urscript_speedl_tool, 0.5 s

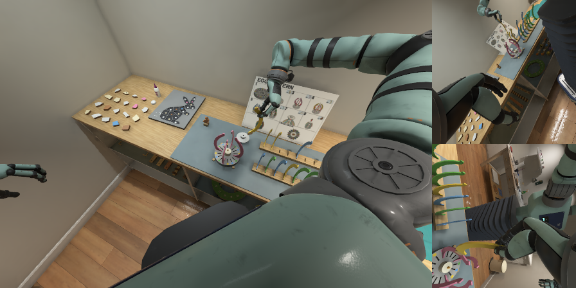R 169 376 399, -41 91 -6, 5 -4 -100, 1, tips 12 30 105, 18 42 105, 4 46 105. L -496 376 126, 1 100 1, -71 2 -71, 46, tips 12 -10 104, 18 -69 106, 3 -69 106. Base. Head -25 55. Camera 710, 0 82 57, 100 0 0

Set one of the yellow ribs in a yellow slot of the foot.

speedl(in_tool([0.059, -0.025, 0.225, 0.01, 0.00, 0.06]), a=5) # right
rq_move(255) # right
set_thumb([0.000, 0.000, 0.000]) # right
set_index([0.000, 0.000, 0.000]) # right
set_middle([0.000, 0.000, 0.000]) # right
speedl(in_tool([0.000, 0.001, 0.000, 0.00, 0.00, 0.00]), a=5) # left
rq_move(108) # left
set_thumb([0.000, 0.000, 0.000]) # left
set_index([0.000, 0.000, 0.000]) # left
set_middle([0.000, 0.000, 0.000]) # left
set_base([0.000, 0.000, 0.000])
set_head([0.00, 0.00])
